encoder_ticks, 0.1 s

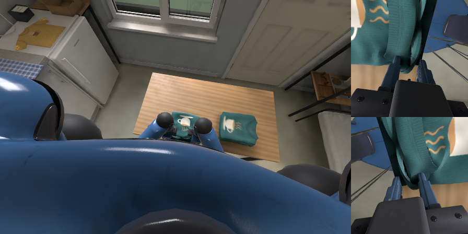R joints -38 -17 127 4 -110 -52, 260 -60 876, -4 5 -100, 100 2 -4, 34. L joints -34 -21 130 4 -108 -54, 250 82 875, -4 -6 -100, -100 -2 4, 34. Torso joints 720. Base. Camera 85 12 1620, 36 8 -93, 21 -98 0
1618,1849,3496,2089,799,1456,34,1662,1805,3524,2097,815,1436,34,720,0,0,2048

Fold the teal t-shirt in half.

1618,1843,3497,2105,786,1463,34,1657,1802,3525,2111,798,1441,34,720,0,0,2048
